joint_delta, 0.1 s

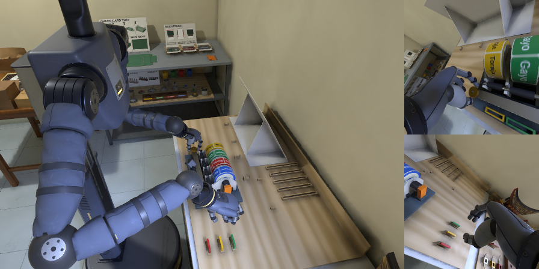R joints -4 59 -16 121 35 -57 32, 446 -317 187, 0 0 -100, 99 13 0, 36, tips 15 21 124, 23 72 125, 6 73 125, -10 40 66, -22 39 60. L joints -9 5 -35 110 -39 -97 82, 363 137 79, 0 0 -100, -61 -79 0, 7, tips -2 -31 124, 31 -61 125, 7 -45 69, -10 -42 62, -21 -41 56. Torso joints 848. Base. Camera 358 -786 891, 4 78 -62, 100 -5 -1

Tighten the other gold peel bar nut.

R500500500500500500500499t500500500m501501500r500500500l500500500 L500500500500500500500511t514508500i487492500m500500499l500500500 B500500500
